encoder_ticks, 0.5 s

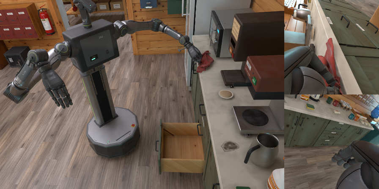R joints 46 71 117 73 -107 38, 567 -451 1260, 0 0 -100, 100 0 0, 114, tips 18 -13 147, 25 124 148, 5 125 149, -15 125 145, -33 123 122. L joints -14 76 88 87 -23 -66, 522 774 919, 41 50 -76, -78 62 -2, 0, tips 19 -47 149, 21 -64 150, 8 -52 77, -12 -48 69, -25 -49 62. Torso joints 768. Camera 1554 -623 1947, -64 44 -63, 63 77 -10
2572,2859,3378,2883,834,2484,114,18,-13,147,25,124,148,5,125,149,-15,125,145,-33,123,122,1884,2912,3049,3035,1790,1301,0,19,-47,149,21,-64,150,8,-52,77,-12,-48,69,-25,-49,62,768

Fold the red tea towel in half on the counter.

2572,2860,3378,2884,835,2484,114,18,-13,147,25,124,148,5,125,149,-15,125,145,-33,123,122,1865,2962,3069,3045,1799,1344,0,19,-63,143,23,-46,144,8,-53,75,-12,-51,67,-25,-49,61,768
